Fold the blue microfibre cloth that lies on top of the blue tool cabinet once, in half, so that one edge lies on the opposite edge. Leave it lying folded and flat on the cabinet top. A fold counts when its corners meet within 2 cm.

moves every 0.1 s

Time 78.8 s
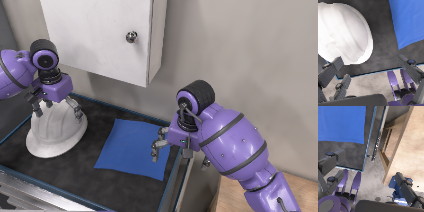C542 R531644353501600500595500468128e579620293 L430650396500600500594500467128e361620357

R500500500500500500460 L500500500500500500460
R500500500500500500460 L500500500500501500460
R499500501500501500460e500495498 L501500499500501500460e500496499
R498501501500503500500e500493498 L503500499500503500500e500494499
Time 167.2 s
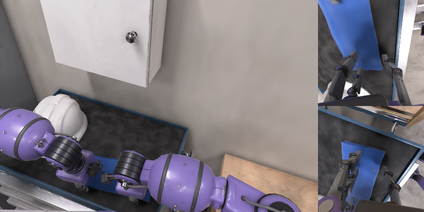C542 R500683348507596528480529406062e575622300 L457683356506596529479529407062e372620363

hold
R500499500500500500540 L500499500500500500540e501495499
R500493500500500500540 L500492500500500500540
R500487499499500500540 L500485501499500500540
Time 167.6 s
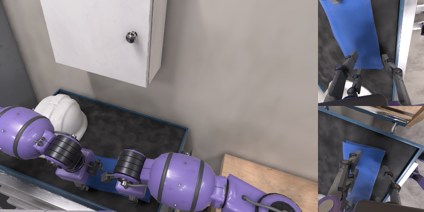C542 R500681348507596528480528406062e575621300 L457681357506596528479529407063e372618363

R501483499499500501540 L498482501498500501540
R503481499499500501540e501487494 L497480502498500501540e499495497
R505479498498500500540 L497478502498500501540e495489496
R506479497497500500540 L496477502498500501527
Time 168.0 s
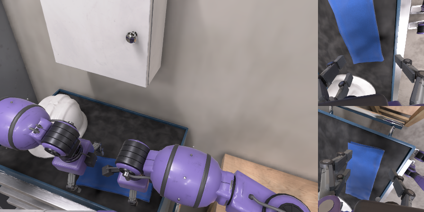C542 R502672348506597525480526405113e575615298 L456671357505597526479526406125e371614361

R509479496497500501525 L494477503497500500500
R512480494496500501500 L491479503496500501500
R514479494497500501500 L490479504497499501500
R517481493497500501500 L489479506497499501500
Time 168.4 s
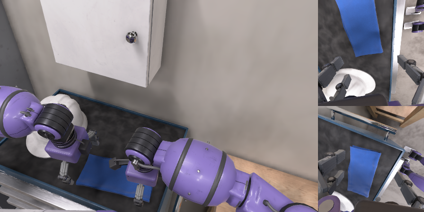C542 R507663345504598520480521404128e577611292 L452662359504598521480521404128e366610358

R519482492496501501500 L488480506496500501500
R520483492496501501500 L488482506496500501500
R520485493496500500500 L487484507497500502500
R521486493496500500500 L486485508497500501500
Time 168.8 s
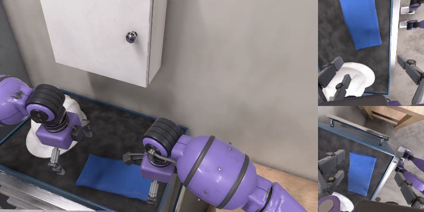C542 R516655342503599515480515403128e581609283 L446654362503599515479515403128e362608354

R520487492497500501500 L486487507497500501500
R519489492498500501500 L486489506498500501500
R517492492498500500500 L488491505498500501500
R514494494498500500500 L489493505498499501500
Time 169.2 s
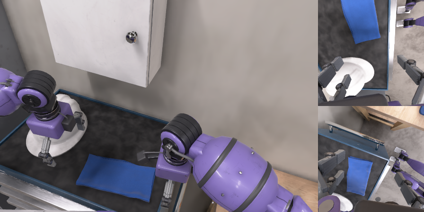C542 R524651338502599511480512403128e583608275 L440649364502599511479511403128e357607351

R510496497498500500500 L492495504
R506497498 L495497503
R503499499
hold
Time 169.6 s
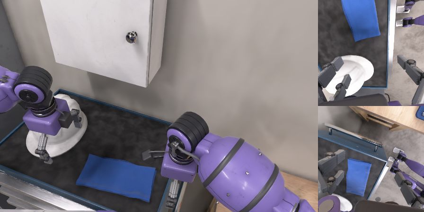C542 R527650338502599510480510403128e584608273 L438648365502599511479511403128e356606350

hold
L500500500
hold
hold
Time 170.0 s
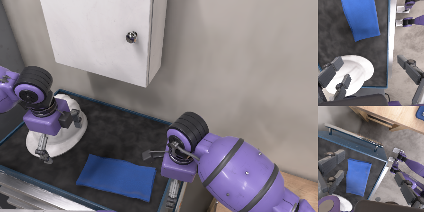C542 R527650338502599510480510403128e584608273 L438648365501599511479511403128e356606350

hold
hold
hold
hold
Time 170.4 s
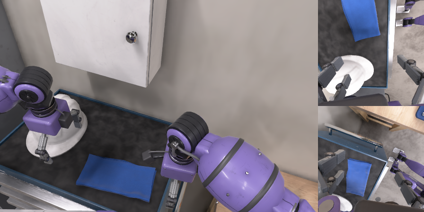C542 R527650338502599510480510403128e584608273 L438648365501599511479511403128e356606350

done
